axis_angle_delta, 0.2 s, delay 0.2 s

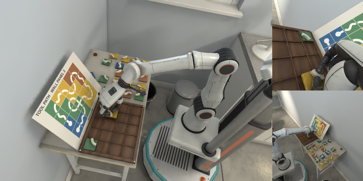R 552 259 44, 4 4 -100, 56 83 5, 0, tips 25 52 154, 26 81 156, 9 64 89, -14 60 79, -31 59 72. Base. Camera 312 756 930, 14 -62 -77, -93 -35 11

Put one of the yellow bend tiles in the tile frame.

position: 0.1 0.2 -0.1; rotation: 0.92 0.37 0.10 0.8; thumb: 0.1 0.6 -0.3; index: 0.1 -0.6 -0.3; middle: 0.0 0.0 0.0; ring: 0.0 0.0 0.0; little: 0.1 0.0 0.0
base: 0.0 0.0 0.0
